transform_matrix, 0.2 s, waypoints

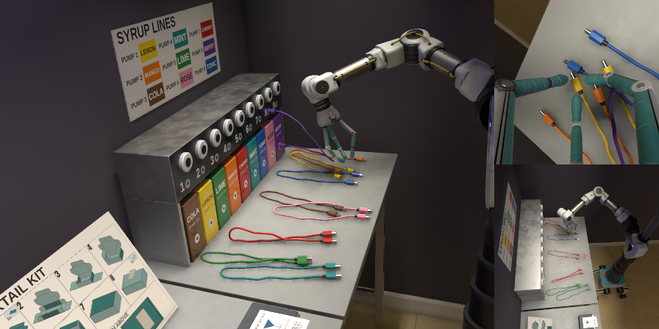R 513 -351 956, -38 -1 -92, 92 3 -38, 28, tips 0 -21 199, 18 10 200, -18 10 199. Base. Camera 143 1255 1681, 40 -82 -41, -91 -39 -10
matrix: -0.029 0.924 -0.381 0.513 1.000 0.027 -0.011 -0.351 0.001 -0.381 -0.925 0.956; gripper: 0.028; thumb: 0.000 -0.021 0.199; index: 0.018 0.010 0.200; middle: -0.018 0.010 0.199
base: 0.000 0.000 0.000

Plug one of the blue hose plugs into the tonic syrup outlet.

matrix: -0.056 0.905 -0.421 0.508 0.998 0.051 -0.022 -0.344 0.001 -0.421 -0.907 0.942; gripper: 0.029; index: 0.018 0.011 0.200
